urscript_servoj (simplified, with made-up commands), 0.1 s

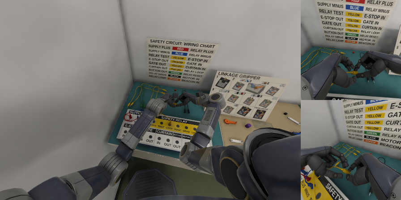R joints 10 21 33 84 42 -92 -20, 498 -273 120, 2 68 -73, 100 -4 -1, 1, tips 15 35 124, 16 57 126, 7 45 63, -10 43 56, -22 42 51. L joints -41 32 -6 69 0 -48 59, 497 -245 133, -3 -65 -76, -100 5 0, 23, tips 15 -28 125, 23 -66 125, 7 -66 125, -10 -40 66, -21 -39 59. Torso joints 702. Base. Head -11 52. Camera 108 -16 707, 61 -12 -78, -19 -98 0
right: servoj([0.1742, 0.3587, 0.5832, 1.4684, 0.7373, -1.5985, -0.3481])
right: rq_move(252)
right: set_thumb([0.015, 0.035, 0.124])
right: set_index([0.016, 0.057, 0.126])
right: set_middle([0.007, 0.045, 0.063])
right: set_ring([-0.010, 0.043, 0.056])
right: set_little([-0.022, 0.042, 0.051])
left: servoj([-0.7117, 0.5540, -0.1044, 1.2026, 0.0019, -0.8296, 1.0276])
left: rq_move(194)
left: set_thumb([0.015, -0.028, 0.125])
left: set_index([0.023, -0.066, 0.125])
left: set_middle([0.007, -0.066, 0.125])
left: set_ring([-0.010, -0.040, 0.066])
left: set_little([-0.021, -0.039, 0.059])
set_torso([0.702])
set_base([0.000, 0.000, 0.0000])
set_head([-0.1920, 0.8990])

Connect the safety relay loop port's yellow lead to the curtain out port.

right: rq_move(255)
right: set_thumb([0.016, 0.045, 0.121])
right: set_index([0.018, 0.046, 0.122])
right: set_ring([-0.010, 0.044, 0.055])
right: set_little([-0.021, 0.042, 0.051])
left: servoj([-0.7172, 0.5558, -0.1050, 1.1865, -0.0047, -0.8148, 1.0370])
left: rq_move(219)
left: set_thumb([0.015, -0.033, 0.125])
left: set_index([0.023, -0.062, 0.125])
left: set_middle([0.007, -0.061, 0.125])
set_base([0.000, 0.000, 0.0002])
set_head([-0.1904, 0.8981])
